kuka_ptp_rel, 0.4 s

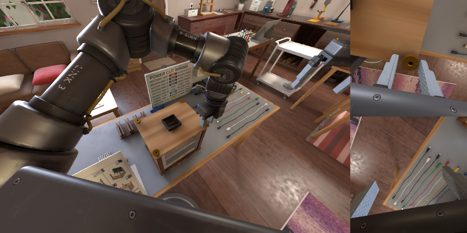R joints 142 33 -132 89 -84 42 132, 520 -361 1232, 0 0 -100, 0 100 0, 110. L joints 113 -9 -106 92 -69 22 55, 458 -56 1042, 0 0 -100, 69 -72 0, 35. Torso joints 762. Base. Head 12 50. Camera 126 16 1454, 63 13 -77, 21 -98 0

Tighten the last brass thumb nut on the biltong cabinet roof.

R: PTP_REL {A1 0.04, A2 -0.04, A3 -0.01, A4 -0.05, A5 -0.04, A6 0.05, A7 -0.04}
L: PTP_REL {A1 0.14, A2 -0.20, A3 -0.25, A4 -0.47, A5 0.24, A6 0.27, A7 45.66}
